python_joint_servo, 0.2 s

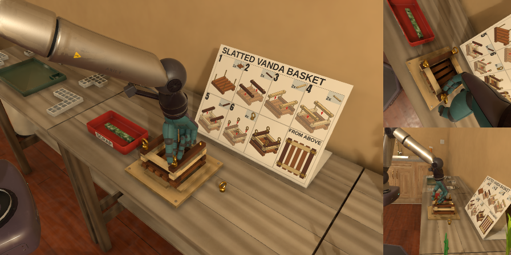R joints 24 24 12 97 1 51 -54, 492 -103 119, -32 -33 -89, 70 55 -46, 36, tips 15 21 124, 24 73 125, 6 73 126, -10 40 66, -22 39 59. Torso joints 579. Base. Camera 189 -617 672, 46 65 -61, 81 -58 -1
arm.servo_j([0.415, 0.418, 0.211, 1.696, 0.023, 0.890, -0.937])
arm.gripper.move(0.036)
arm.move_thumb(0.015, 0.021, 0.124)
arm.move_index(0.024, 0.073, 0.125)
arm.move_middle(0.006, 0.073, 0.126)
arm.move_ring(-0.010, 0.040, 0.066)
arm.move_little(-0.022, 0.039, 0.059)
torso.move(0.579)
base.move(0.000, 0.000, 0.000)

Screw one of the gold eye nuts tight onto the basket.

arm.servo_j([0.538, 0.442, 0.372, 1.683, 0.014, 0.984, -1.552])
arm.move_index(0.023, 0.073, 0.125)
arm.move_middle(0.006, 0.072, 0.126)
arm.move_little(-0.021, 0.039, 0.059)
